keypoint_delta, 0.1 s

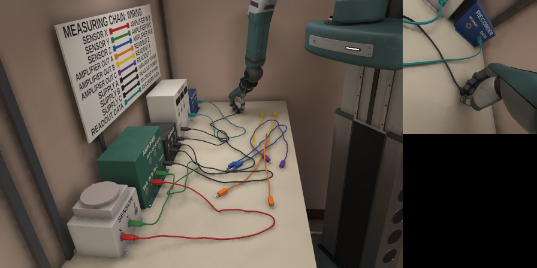R 132 550 1349, 17 97 18, -70 -1 72, 10, tips 16 34 124, 23 60 125, 7 59 125. Base. Camera 567, -4 44 90, 100 9 0

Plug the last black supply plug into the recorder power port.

R500500500505501495495501505t500496500i499505500m500504500
